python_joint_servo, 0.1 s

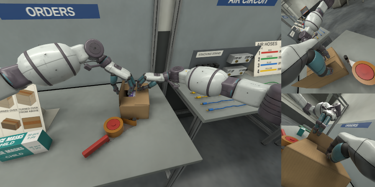R joints 111 36 -93 73 -15 50 87, 832 -1 139, 2 62 -78, 1 78 62, 0, tips 20 61 150, 28 70 155, 5 63 154. L joints 112 45 -77 96 111 -69 -45, 730 93 196, 0 -3 -100, 2 100 -3, 42, tips 21 -26 153, 30 -88 154, 6 -88 154. Torso joints 382. Base. Head 0 38. Camera 237 0 565, 79 0 -61, 0 -100 0
right.servo_j([1.929, 0.628, -1.617, 1.266, -0.268, 0.875, 1.525])
right.gripper.move(0.000)
right.move_thumb(0.020, 0.061, 0.150)
right.move_index(0.028, 0.070, 0.155)
right.move_middle(0.005, 0.063, 0.154)
left.servo_j([1.963, 0.784, -1.338, 1.667, 1.936, -1.203, -0.778])
left.gripper.move(0.042)
left.move_thumb(0.021, -0.026, 0.153)
left.move_index(0.030, -0.088, 0.154)
left.move_middle(0.006, -0.088, 0.154)
torso.move(0.382)
base.move(0.000, 0.000, 0.000)
head.move(-0.002, 0.663)

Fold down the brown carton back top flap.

right.servo_j([1.919, 0.622, -1.622, 1.254, -0.272, 0.879, 1.518])
right.move_thumb(0.025, 0.080, 0.141)
right.move_index(0.029, 0.050, 0.147)
right.move_middle(0.006, 0.055, 0.150)
left.servo_j([1.957, 0.763, -1.343, 1.662, 1.924, -1.191, -0.766])
left.gripper.move(0.029)
left.move_thumb(0.021, -0.028, 0.153)
left.move_index(0.030, -0.088, 0.155)
torso.move(0.384)
head.move(0.000, 0.663)
